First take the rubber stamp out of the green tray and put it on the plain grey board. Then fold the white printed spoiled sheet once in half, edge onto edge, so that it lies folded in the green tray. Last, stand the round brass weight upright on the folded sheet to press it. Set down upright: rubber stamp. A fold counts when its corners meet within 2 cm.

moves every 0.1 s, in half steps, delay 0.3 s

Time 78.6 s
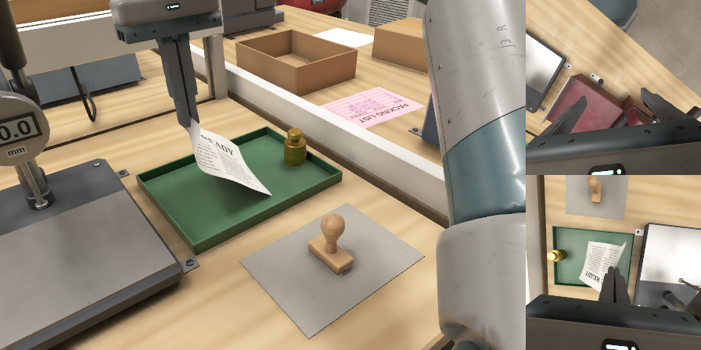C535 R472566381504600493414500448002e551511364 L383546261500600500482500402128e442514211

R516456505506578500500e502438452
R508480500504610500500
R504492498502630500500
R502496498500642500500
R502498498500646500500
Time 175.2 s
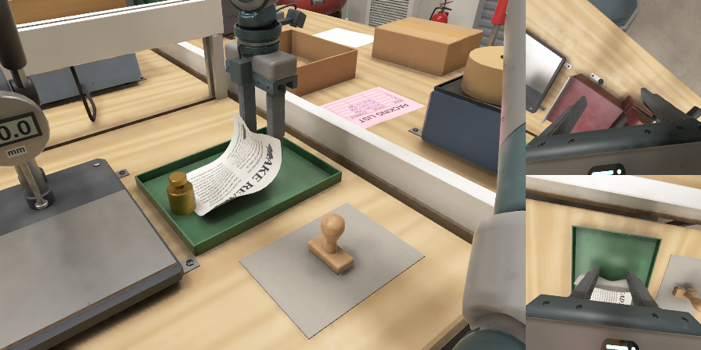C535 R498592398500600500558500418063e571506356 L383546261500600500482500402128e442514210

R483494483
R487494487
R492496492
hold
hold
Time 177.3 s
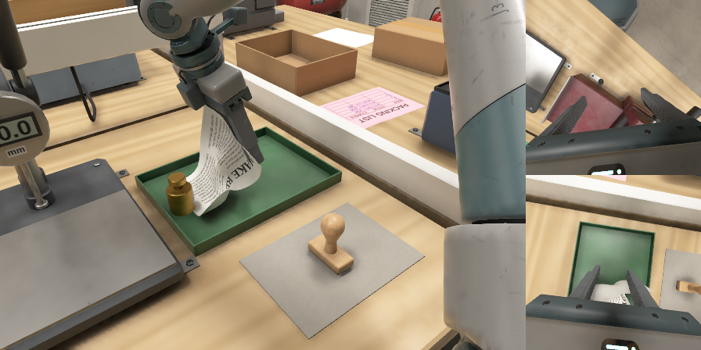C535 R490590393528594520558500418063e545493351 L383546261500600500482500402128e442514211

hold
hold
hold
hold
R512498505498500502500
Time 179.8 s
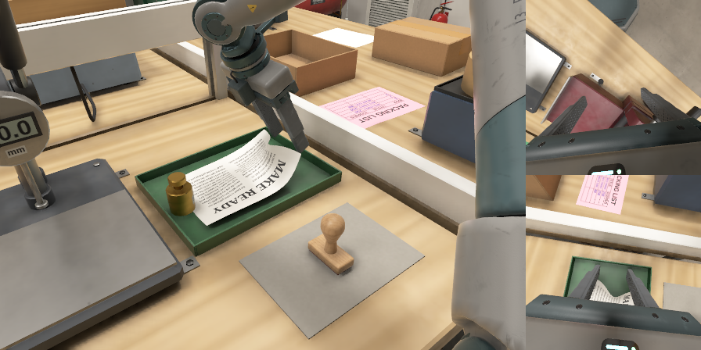C535 R511592407535590525558500419063e557498354 L383546260500600500482500402128e442514210

hold
R496496490502500498500
R491496484504500494500
R485494477506500494500
R481494475504500494500
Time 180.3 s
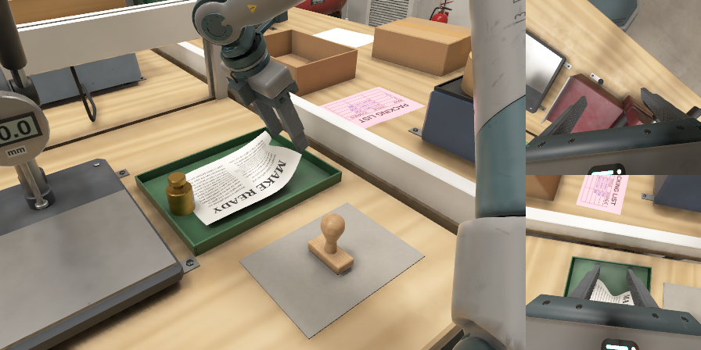C535 R511592407536590525558500419063e557498353 L383546260500600500482500402128e442514210

R477494475504500496500
R475494475502500496500
R475494477502500496500
R473494477502500496500
R473494477
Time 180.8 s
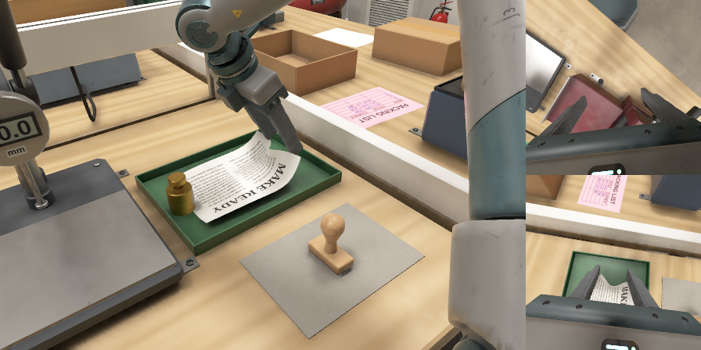C535 R507592403539588528558500419063e552496353 L383546260500600500482500402128e442514210

R473494477
R473494477
R473494477e478504503
R473494479 Le500506502
R475494479
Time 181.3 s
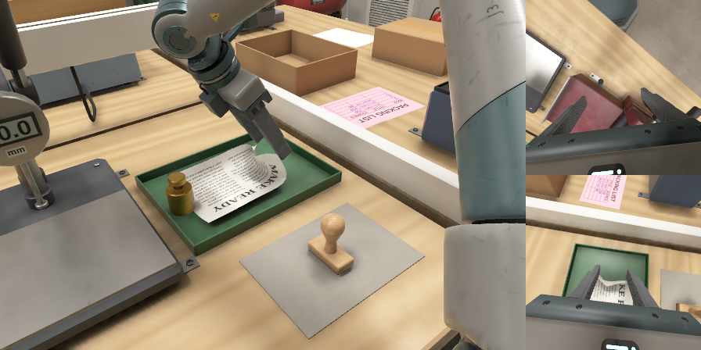C535 R502591399541587529558500419063e546494352 L383546260500600500482500402128e442514210

hold
hold
hold
hold
hold
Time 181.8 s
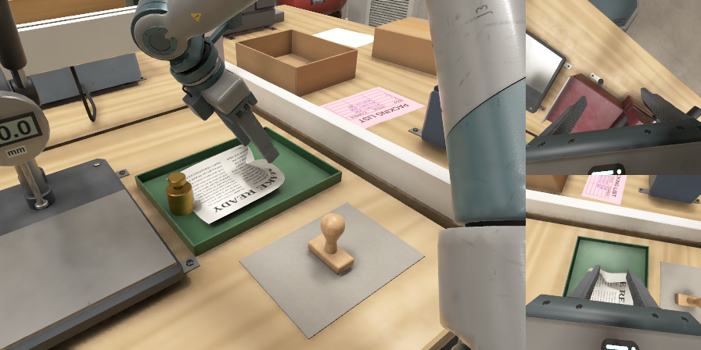C535 R497590396541587529558500419063e542493351 L383546260500600500482500402128e442514210

hold
R502498498
R510500504500500502500
R520502511498500504500
R531506517496500506500
R537506522496500508500
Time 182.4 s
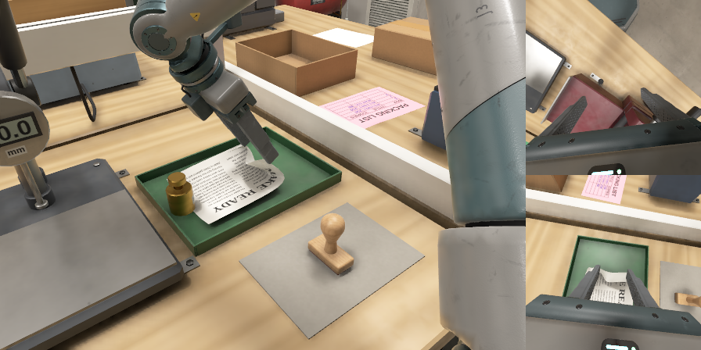C535 R497590396541587529558500419063e542493351 L383546260500600500482500402128e442514210

R539506524491500512500
R539510524489500516500
R537512524485500519500
R535510524485500523500
R533508521483500523500
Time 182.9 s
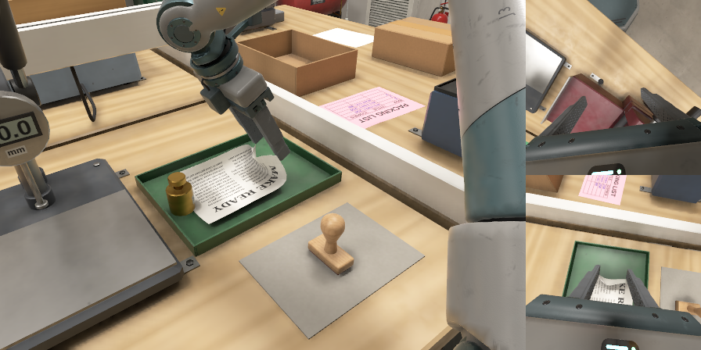C535 R503591400536590526558500419063e550495353 L383546260500600500482500402128e442514211

R531506519483500525500
R527504515481500529500
R521504513477500533500
R520502511476500535500
R516500509477500533500
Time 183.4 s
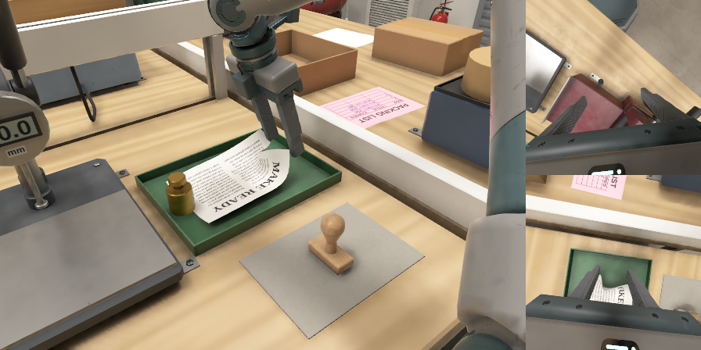C535 R509593404522596516558500419063e565502355 L383546260500600500482500402128e442514211

R512500505483500525500
hold
hold
hold
hold
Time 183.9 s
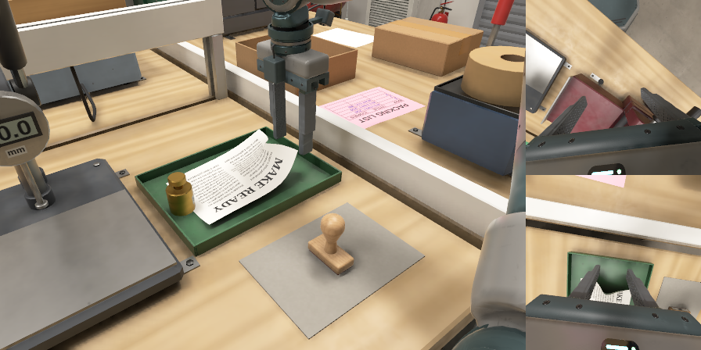C535 R512594407501600501558500418063e579511356 L383546261500600500482500402128e442514211

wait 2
R494500502500496500500
R486502505500492500500
R478502505500492500500
R474500503500492500500
R474496495
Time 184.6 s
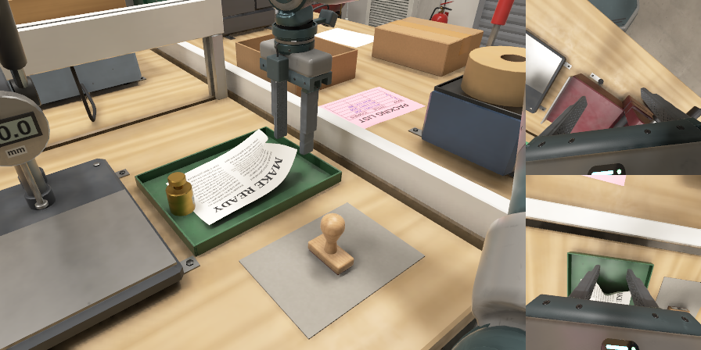C535 R512594407500600500558500419063e580512356 L383546260500600500482500402128e442515211

R475492487
R477488481
R477488479
R477486479
R479484479
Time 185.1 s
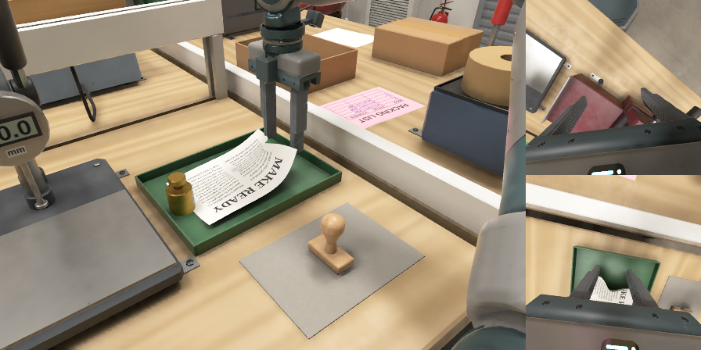C535 R507594407500600500562500421063e576513358 L383546261500600500482500402128e442514211

R479482479
R479482479
R479484479e486502505
R479486479 Le500500500
R477492479
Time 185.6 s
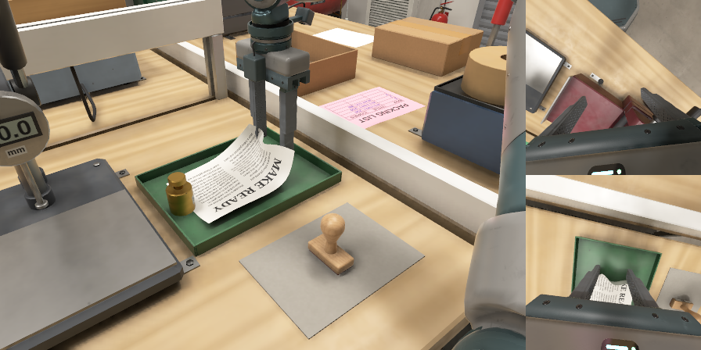C535 R503592404500600500562500421063e574512358 L383546260500600500482500402128e442514211

R477496479
R477502479
R479504481
R487506485
hold
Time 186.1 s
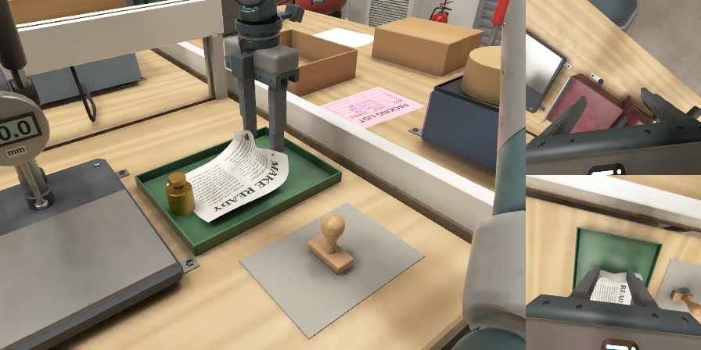C535 R498590400500600500562500421063e572511359 L383546260500600500482500402128e442514210

hold
hold
hold
R496494494
R492490492
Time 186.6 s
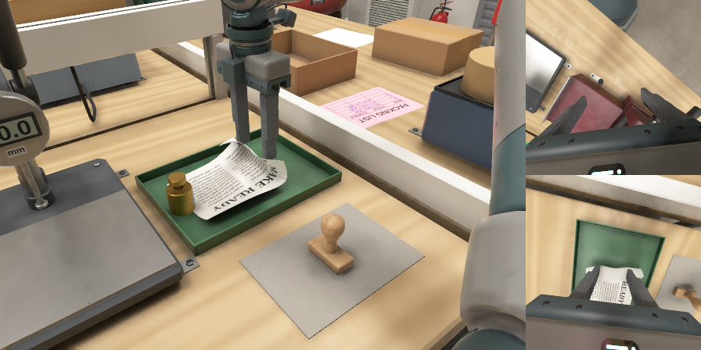C535 R495592398500600500562500421063e571511359 L383546261500600500482500402128e442514210

R489488487
R487488487
R487490485
R487490485
R487492485
R487492485
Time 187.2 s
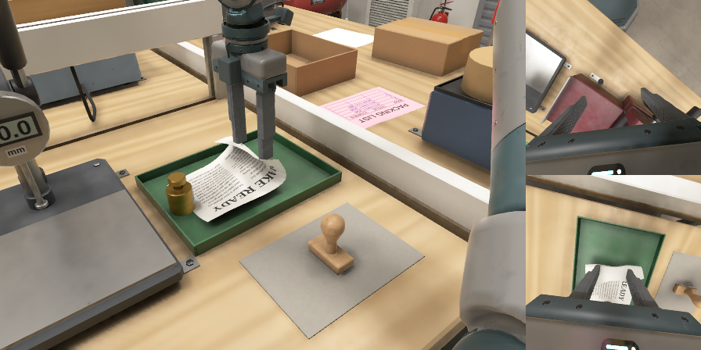C535 R493590396500600500562500421063e570510359 L383546260500600500482500402128e442514210

hold
hold
hold
hold
R496498494
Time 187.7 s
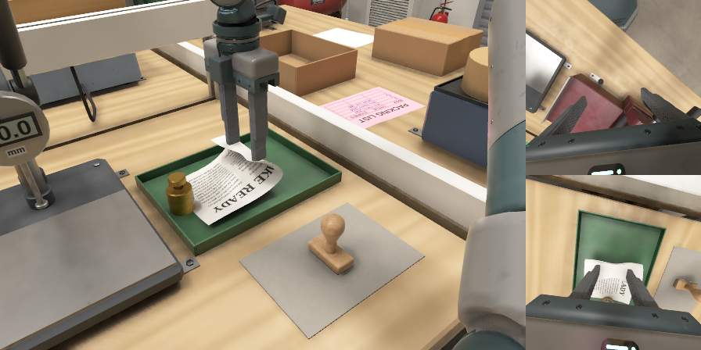C535 R491589394500600500562500421063e568509359 L383546260500600500482500402128e442514210

R490498490
R487500485
R485500483
R485500483
R485498483
R485500485
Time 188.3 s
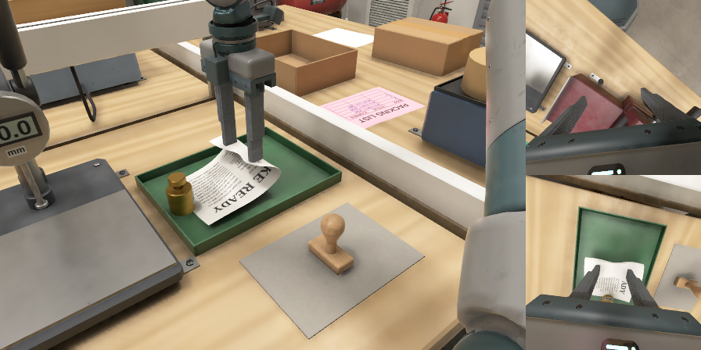C535 R489589393500600500562500421063e567509359 L383546260500600500482500402128e442514210

R485500485
R483502485
R483500483
R485502483
R485502483
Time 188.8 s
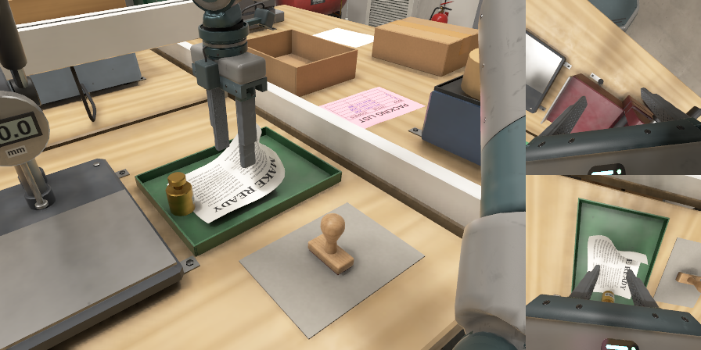C535 R486590390500600500562500421063e565508359 L383546260500600500482500402128e442514210

R485502483
R487502485
R491500488
hold
hold
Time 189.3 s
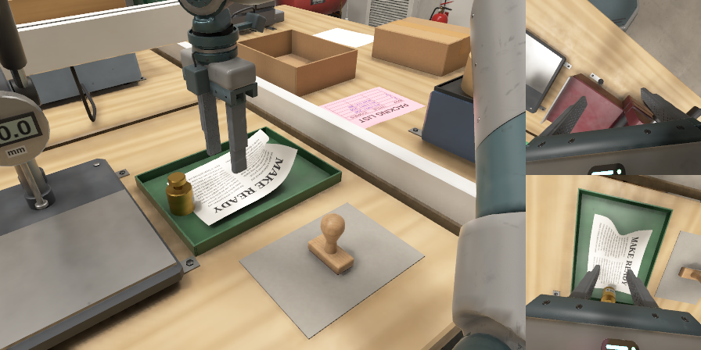C535 R482591388500600500562500421063e562508360 L383546260500600500482500402128e442514210

hold
hold
R519490513e512512503
R541480530 Le500506504
R570468551
R589462566
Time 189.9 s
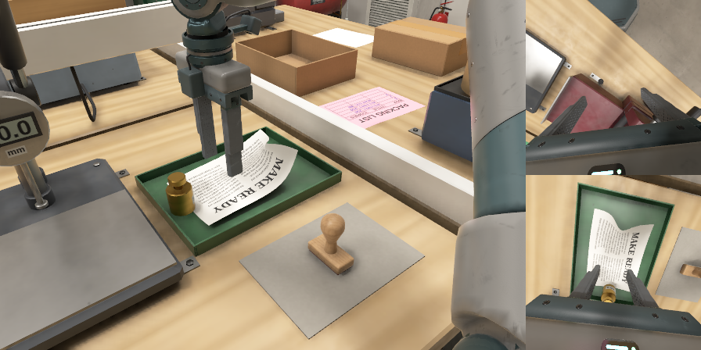C535 R481591387500600500562500421063e561508360 L383546260500600500482500402128e442514210

R603464575
R609476581
R609500581502500500500
R601522574504500500500
R576546553508500502500
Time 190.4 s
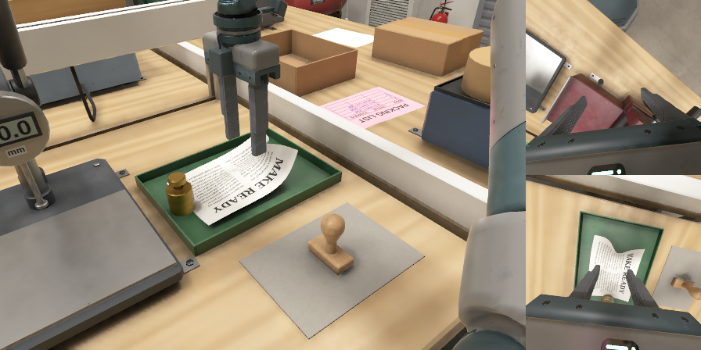C535 R493586396499600500562500421063e570509358 L383546260500600500482500402128e442514210

R547556532510500504500
R521546513
hold
hold
hold
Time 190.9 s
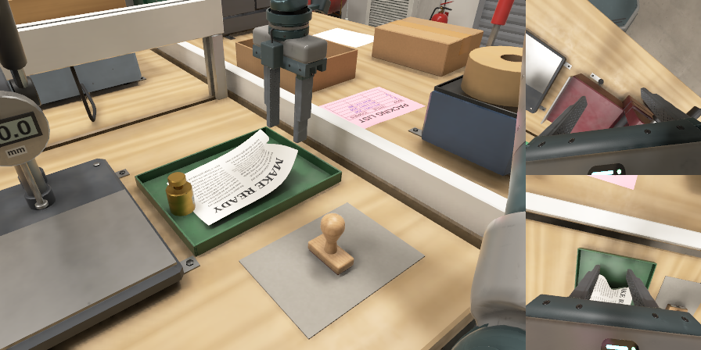C535 R510592410497600503562504421063e581514357 L383546261500600500482500402128e442514210

hold
hold
R494502492
R487506487
R481504481502500502500e494508508
R477500479
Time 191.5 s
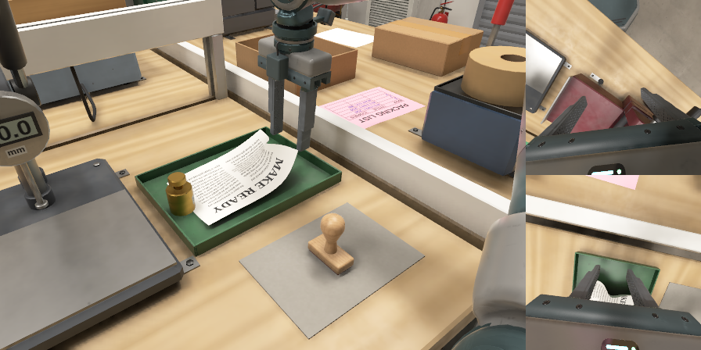C535 R511594410497600504562505422063e581514357 L383546260500600500482500402128e442514210

R477496477504500502500
R477492477504500504500
R477488477504500504500
R477484479504500504500
R477484479
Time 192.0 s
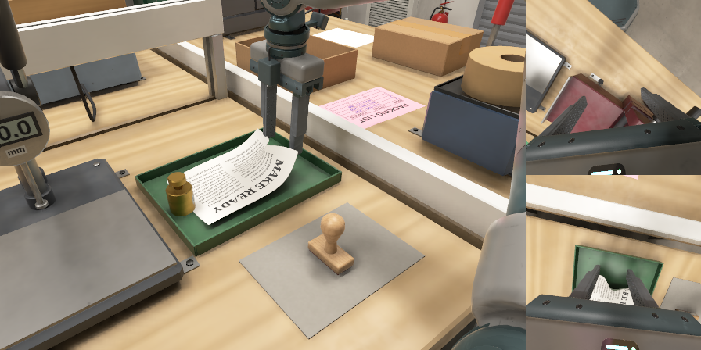C535 R507595407496600505562507422063e580514357 L383546260500600500482500402128e442514211

R479484479
R479484479502500502500
R477484479502500504500
R477488479493498512500
R475494479485496521500
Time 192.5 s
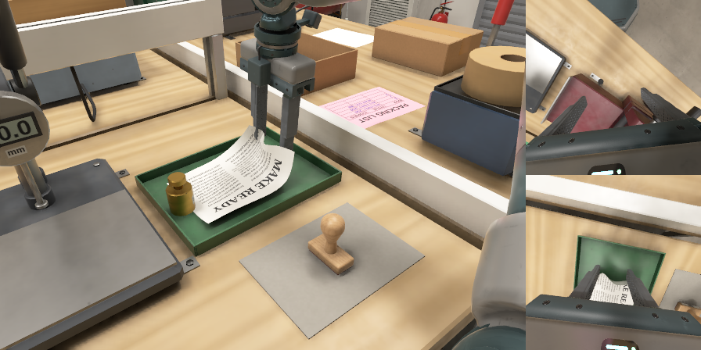C535 R502592403494600507562510422063e579512356 L383546260500600500482500402128e442514211

R479500481477496531500
R483506483472496535500
R487506487468496537500
R489506487468494539500
R488504489466494539500
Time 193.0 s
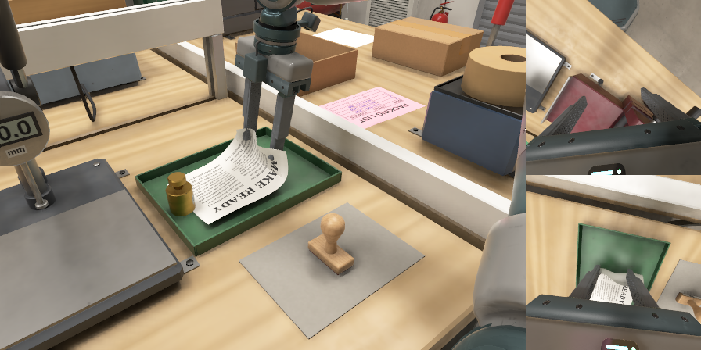C535 R497592400483599500562510422063e582515357 L383546260500600500482500402128e442514211

R490504490468494537500
R492502492477496527500
hold
hold
hold
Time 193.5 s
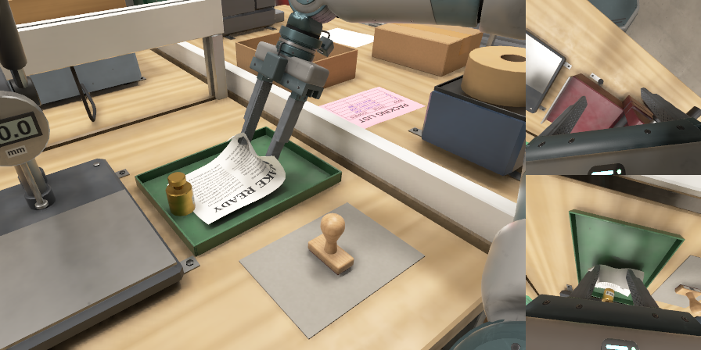C535 R495593398460589478562509422063e589528360 L383546260500600500482500402128e442514211

hold
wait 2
R506502500500500502500
R510506502498500506500
R512510503498500508500
R514512505496500508500
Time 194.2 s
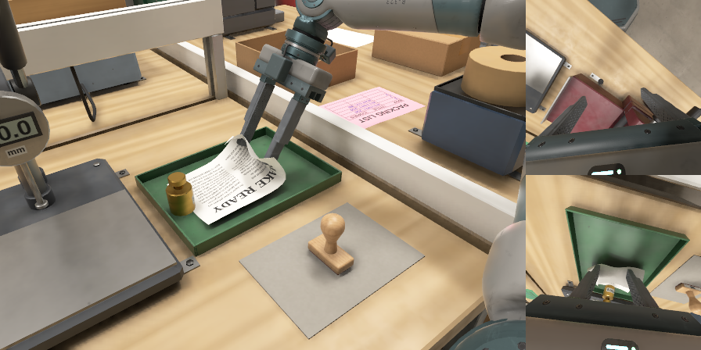C535 R494593398456586475562509422063e591532361 L383546260500600500482500402128e442514211

R514512505496500508500
R512510505498500508500
R510506502498500506500
hold
hold
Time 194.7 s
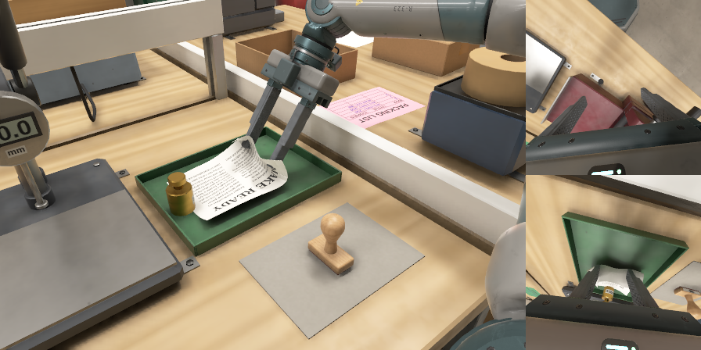C535 R497596399452584473562510422063e593534360 L383546260500600500482500402128e442514211

hold
hold
R506498502508500490497e492494502
R512500507517502481508 Le500500500
R518500511523504471500
R519498513525504467497
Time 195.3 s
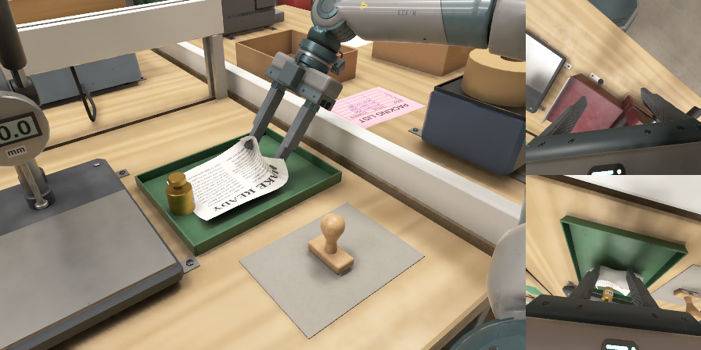C535 R497597399451582472561510422063e594535360 L383546260500600500482500402128e442514211

R523498513528504465500
R525498515530504463496
R529498517528504463500
R531496519528504463495
R533496521526504465500
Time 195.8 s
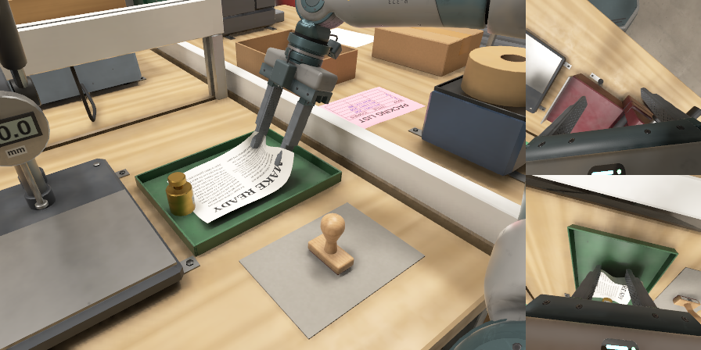C535 R501597402467593486562510422055e591528359 L383546260500600500482500402128e442514210

R531496519523504467500e460458496
R525496515517504475500
hold
hold
R504498498502500498500
